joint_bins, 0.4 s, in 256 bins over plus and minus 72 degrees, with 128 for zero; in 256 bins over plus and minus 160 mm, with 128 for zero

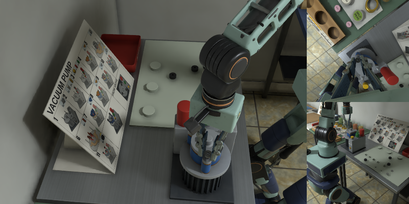R joints -8 20 21 104 -8 58 -26, 447 194 217, 0 0 -100, 85 -53 0, 18. Torso joints 351. Base. Camera 602 641 873, -4 -68 -73, -100 9 -2

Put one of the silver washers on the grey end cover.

128 129 128 129 128 126 128 0 128 128 128 128
